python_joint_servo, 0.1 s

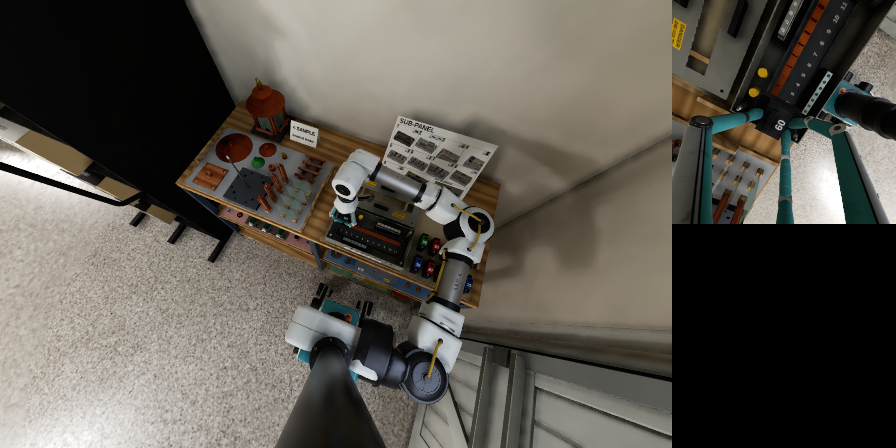R joints 98 11 -85 94 -86 96 87, 431 111 153, 0 0 -100, -100 5 0, 29, tips 0 -41 199, 8 8 200, -8 8 200. Torso joints 309. Base. Camera 91 17 989, 35 13 -93, 36 -93 0
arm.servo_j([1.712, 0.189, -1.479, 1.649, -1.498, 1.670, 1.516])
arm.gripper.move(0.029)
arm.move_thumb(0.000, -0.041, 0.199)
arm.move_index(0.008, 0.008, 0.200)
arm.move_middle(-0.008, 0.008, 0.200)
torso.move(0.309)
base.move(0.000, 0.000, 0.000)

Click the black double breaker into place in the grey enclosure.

arm.servo_j([1.694, 0.194, -1.494, 1.669, -1.528, 1.645, 1.528])
arm.gripper.move(0.015)
arm.move_thumb(0.000, -0.015, 0.194)
arm.move_index(-0.003, -0.010, 0.192)
arm.move_middle(0.003, -0.009, 0.193)
